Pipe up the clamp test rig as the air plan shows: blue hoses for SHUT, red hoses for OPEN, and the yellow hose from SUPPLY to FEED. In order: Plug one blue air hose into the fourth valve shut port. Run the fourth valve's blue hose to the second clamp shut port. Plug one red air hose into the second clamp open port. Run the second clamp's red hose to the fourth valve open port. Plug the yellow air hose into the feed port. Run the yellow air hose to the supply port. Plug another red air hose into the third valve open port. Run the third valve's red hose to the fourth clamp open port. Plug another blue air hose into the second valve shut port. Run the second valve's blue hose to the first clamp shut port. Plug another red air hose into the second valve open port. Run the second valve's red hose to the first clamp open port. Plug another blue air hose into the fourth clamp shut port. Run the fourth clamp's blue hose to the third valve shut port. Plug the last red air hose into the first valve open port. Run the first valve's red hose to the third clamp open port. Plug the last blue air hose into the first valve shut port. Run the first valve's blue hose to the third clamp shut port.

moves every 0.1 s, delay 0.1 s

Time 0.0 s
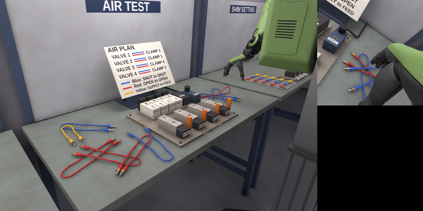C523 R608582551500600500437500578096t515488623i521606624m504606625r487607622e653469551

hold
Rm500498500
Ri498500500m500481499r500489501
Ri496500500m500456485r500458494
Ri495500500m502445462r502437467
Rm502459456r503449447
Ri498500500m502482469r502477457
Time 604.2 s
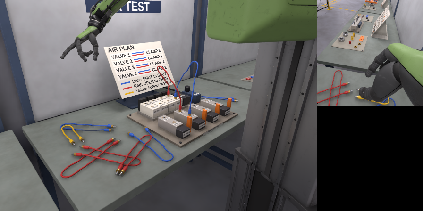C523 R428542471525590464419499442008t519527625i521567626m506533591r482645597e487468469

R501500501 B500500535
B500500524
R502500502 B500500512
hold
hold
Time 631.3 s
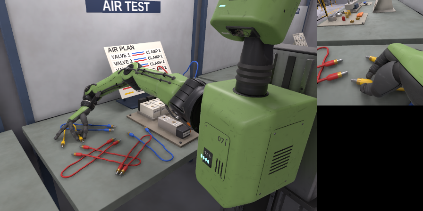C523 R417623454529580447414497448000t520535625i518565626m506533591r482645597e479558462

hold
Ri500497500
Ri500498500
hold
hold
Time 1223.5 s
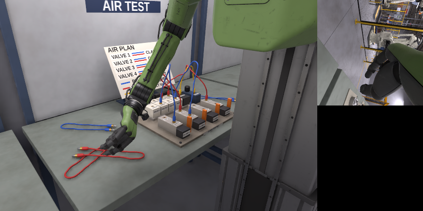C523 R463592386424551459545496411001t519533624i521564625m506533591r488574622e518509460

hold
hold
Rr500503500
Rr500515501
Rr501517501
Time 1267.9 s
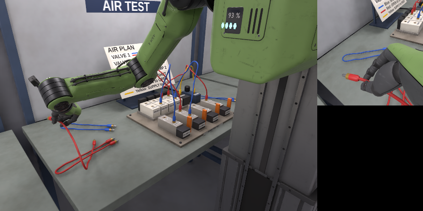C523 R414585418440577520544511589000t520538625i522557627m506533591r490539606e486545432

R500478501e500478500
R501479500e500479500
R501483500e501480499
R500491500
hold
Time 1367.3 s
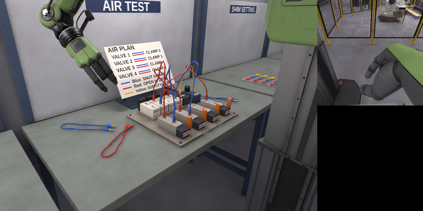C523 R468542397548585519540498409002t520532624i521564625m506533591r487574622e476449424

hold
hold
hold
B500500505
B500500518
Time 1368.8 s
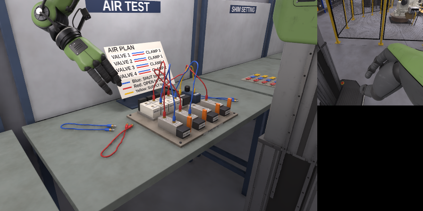C523 R473541390547585525550498413002t520532624i521564625m506533591r487574622e477449416

B457500503
B451500502
B447500501
B442500501
R501499500 B438500501
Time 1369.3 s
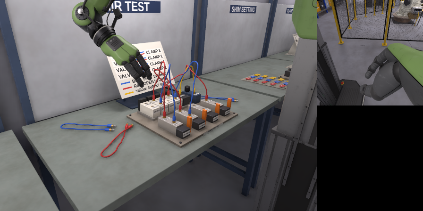C523 R493541406547585525550498414002t520532624i521564625m506533591r487574622e496449431

B435500501
B433500501
B430500501
B429500501
B428500500
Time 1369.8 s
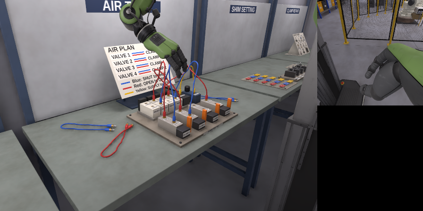C523 R522541429547585526551498414002t520532624i521564625m506533591r487574622e524449453

B428500500
B429500500
B430499501
B432499501
B434500499
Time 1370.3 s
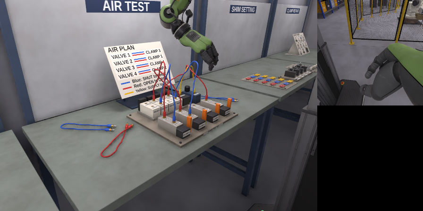C523 R552541453547585526551498414002t520532624i521564625m506533591r487574622e554449478

B438500498
B442500500
B446500500
B450500500
B456500500
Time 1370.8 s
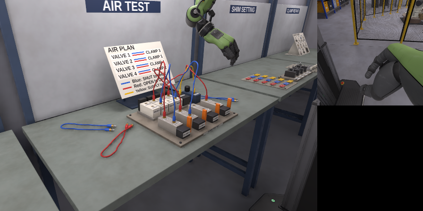C523 R577541474547585525551498414002t520532624i521564625m506533591r487574622e579449499

B462500500
B468500500
B474500500
B481500500
B487500500
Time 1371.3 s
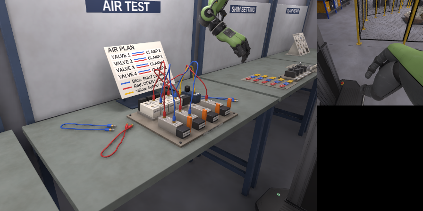C523 R591541486547585525551498414002t520532624i521564625m506533591r487574622e595449512

hold
B499500495
B501500485
B500500473
R501500502 B500500462
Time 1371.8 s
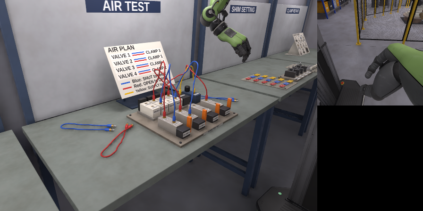C523 R592541490547585525549498413002t520532624i521564625m506533591r487574622e598449516

B500500452
R501500502 B500500443
B500500436
B500500430
B500500426
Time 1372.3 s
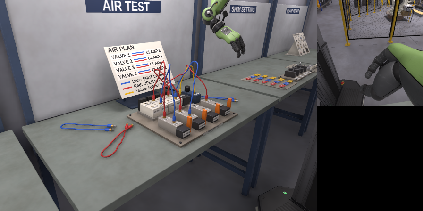C523 R598541516551585514530498405002t520532624i521564625m506533591r487574622e607449538

B500500423
B500500422
B500500423
B500500426
B500500431
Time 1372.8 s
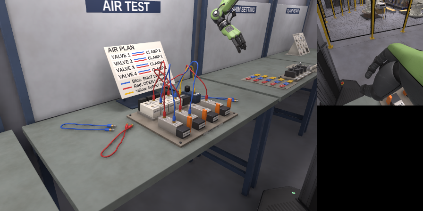C523 R614541550553585499501498400002t520532624i521564625m506533591r487574622e629449568

B500500437
B501500445
B501500454
B500500464
B500500475
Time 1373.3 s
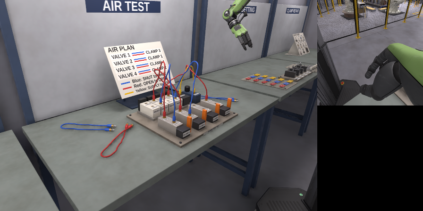C523 R631541570552585487479498402002t520532624i521564625m506533591r487574622e651449586

B500500487
R499499498
hold
R499500499
hold
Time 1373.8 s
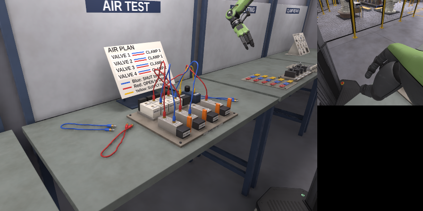C523 R635541573551585486476498403002t520532624i521564625m506533591r487574622e657449589

hold
hold
B504500500
B517500500
B532500500
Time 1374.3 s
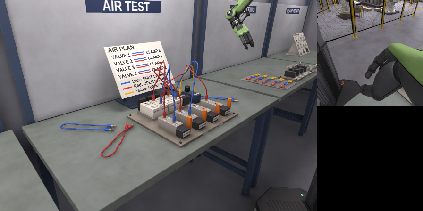C523 R634541573551585486476498403002t520532624i521564625m506533591r487574622e656449589

B543500499
B545500499
B539500499
B525500500
hold
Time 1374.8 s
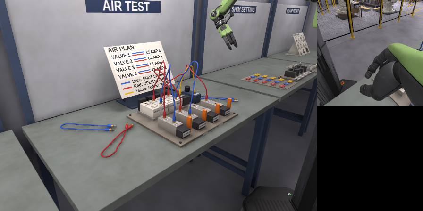C523 R610542575552584486476498403002t520532624i521564625m506533591r487574622e636449591

hold
hold
hold
hold
hold
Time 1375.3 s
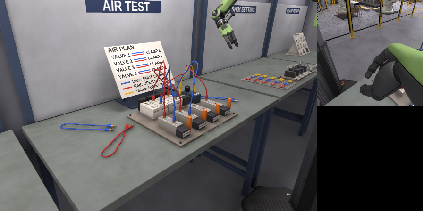C523 R612541575551585486476498403002t520532624i521564625m506533591r487574622e634449591

hold
hold
hold
hold
Rr500513500
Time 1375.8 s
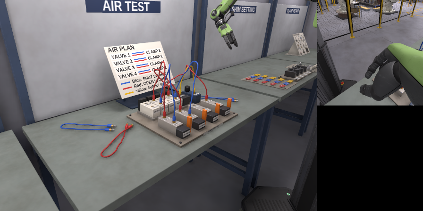C523 R612541575551585486476498403002t520532624i521564625m506533591r487574622e634449591

Rr501517501
Rr500517500
Rr499517498
Rr498517497
Rr498517496
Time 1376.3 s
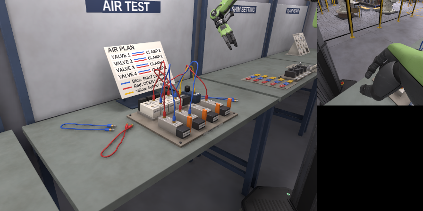C523 R611541575551585486476498403002t520532624i521564625m506533591r487598621e634449591

Rr498516495
Rr498516494
Rr498516493
Rr499515491
Rr499515490
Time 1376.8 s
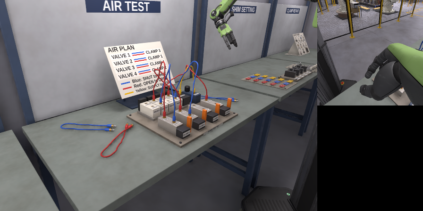C523 R611541575551585486476498403002t520532624i521564625m506533591r484624613e634449591

Rr499512491
Rr499508494
Rr499506496
R501501500r500504497
R503504501r500504496
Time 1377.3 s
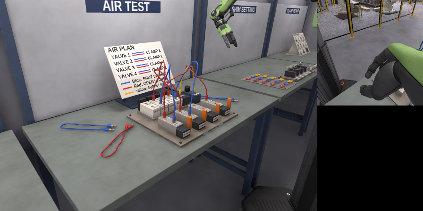C523 R611541575551585486476498403002t520532624i521564625m506533591r482641601e634449591

R503505502500501500500r500503497
R501503501
hold
hold
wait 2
R500501500
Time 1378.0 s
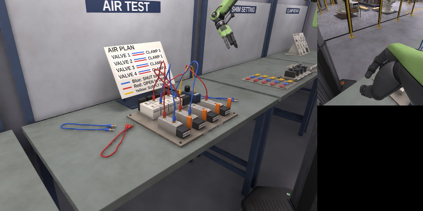C523 R612543575551585485475498403002t520532624i521564625m506533591r482645598e634450591

R500504500e500504500
R500508500e500508500
R500512500e500512500
R500515500e500515500
R500519500e499519500
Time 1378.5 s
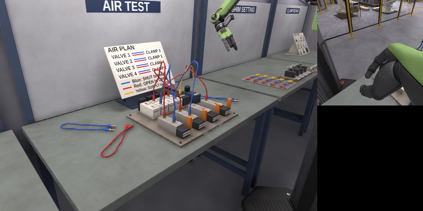C523 R612547575551585485475498403002t520532624i521564625m506533591r482645598e634453591

R499523500e499521499
R499526500e498523499
R499526499e499523499
R499524499e499522500
R499523499e499522500
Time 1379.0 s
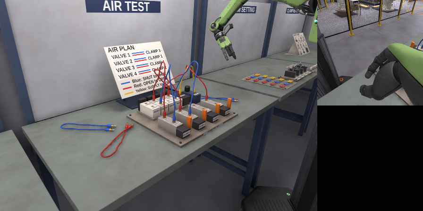C523 R612560575551585486476499403002t520532624i521564625m506533591r482645598e633465591

R499523500e500522500
R499524500e499522500
R499523500e499522500
R499523500e500522500
R499523500e500522500
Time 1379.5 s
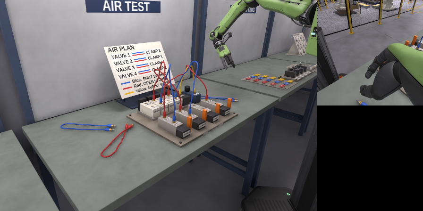C523 R612573575551585486476499403002t520532624i521564625m506533591r482645598e633478591

R499523499e499522500
R499523499e499522500
R499523500e499522500
R499523500e499522500
R499523500e500522500
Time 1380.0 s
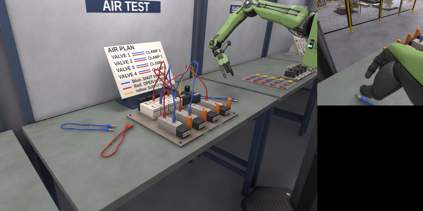C523 R612585575551585486476499403002t520532624i521564625m506533591r482645598e633490591

R499522499e500522500
R499522499e500521500
R499523500e499522500
R499522500e499522500
R499522500e500522500
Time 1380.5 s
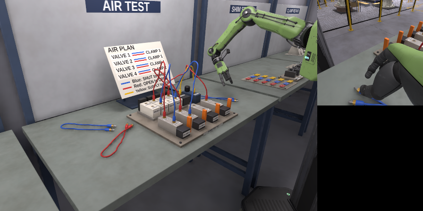C523 R612598575551585486476499403002t520532624i521564625m506533591r482645598e633503591

R499523499e499522500
R499524499e499522500
R499523500e499522500
R499523500e499522500
R499521500e500521500
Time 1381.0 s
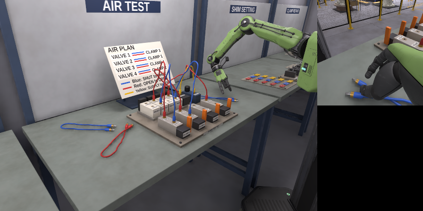C523 R612610575551585486476499403002t520532624i521564625m506533591r482645598e633515591

R499518500e501520500
R499514500e501517500
R500509499
R501505499e500505500
hold
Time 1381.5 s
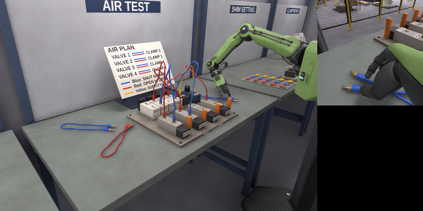C523 R612618575551585485475498403002t520532624i521564625m506533591r482645598e634525591

R500501500
hold
R500500500
hold
Ri500499500
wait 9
R500502500
R499503501501500500500
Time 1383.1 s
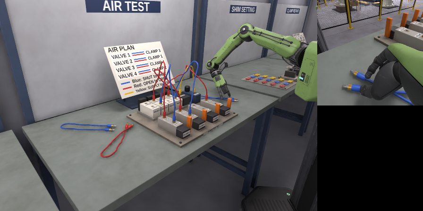C523 R612618575551585485475498403001t520532624i521563625m506533591r482645598e634525591

R499505502502500501500
R499507502
R500507501502499501500
R499507501502499501500
R499506500
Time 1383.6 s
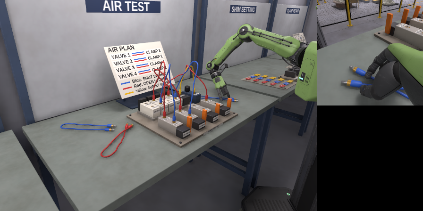C523 R612621576550586488476500403001t520532624i521563625m506533591r482645598e633527591

R500505500501500501500
R500504500501500500500
R500503499501500500500
hold
hold
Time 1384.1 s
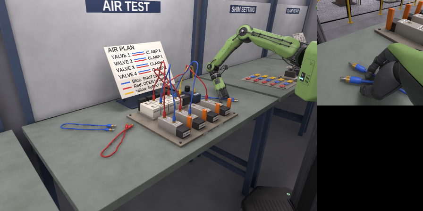C523 R612624576549586490476502403001t520532624i521563625m506533591r482645598e632527591

R500500500
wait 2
R501502499
R502503499
R502502499
R502503499
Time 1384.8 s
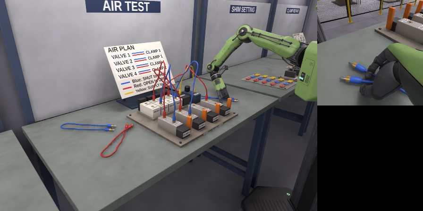C523 R612624576549586490476502403001t520532624i521563625m506533591r482645598e632527591

Rt498502500
Rt497504500i500499501
Rt497506499
Rt496507498
Rt496507497
R501502500t497503497i500502500
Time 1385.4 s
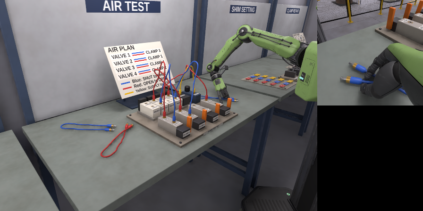C523 R612624576549586490476503403000t519536624i521561626m506533591r482645598e632527590

Rt499499498i500503500
Rt501494502i500505500
Rt501494503i500506500
Rt501495503i500506501
Rt501494503
